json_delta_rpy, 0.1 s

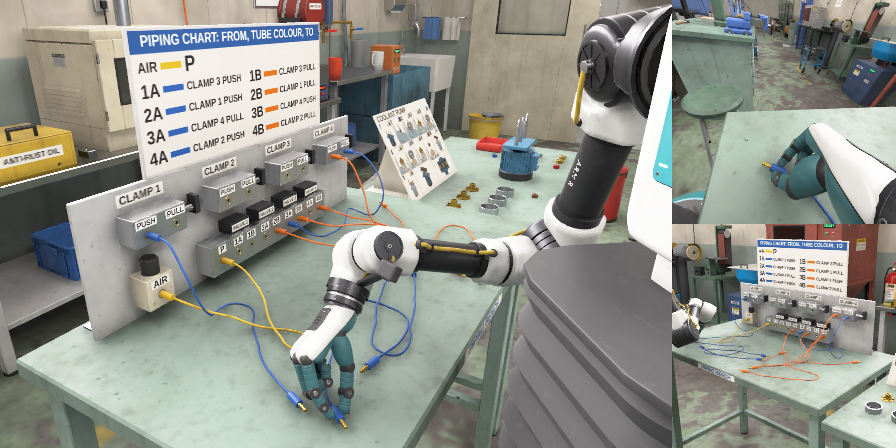R 359 -180 17, -18 43 -88, 92 39 0, 1, tips 17 35 125, 16 57 125, 7 44 67, -10 41 59, -21 40 54. Base. Camera 433 385 528, -12 -92 -38, -99 13 1

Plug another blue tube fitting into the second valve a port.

{"arm": {"position": {"x": -0.8, "y": 0.8, "z": -0.2}, "grip": 0.00}}
